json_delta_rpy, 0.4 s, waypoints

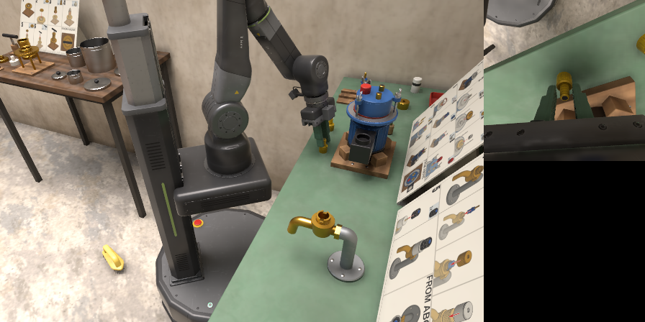R 343 -81 801, 15 -21 -97, 82 58 0, 23. Base. Camera -49 -948 1459, 12 78 -61, 98 -20 -6

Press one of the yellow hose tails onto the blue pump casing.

{"arm": {"position": {"x": 0.6, "y": -0.4, "z": 3.6}, "grip": 0.00}, "base": {"forward": -0.1, "left": 0.1, "turn_left": 0.0}}
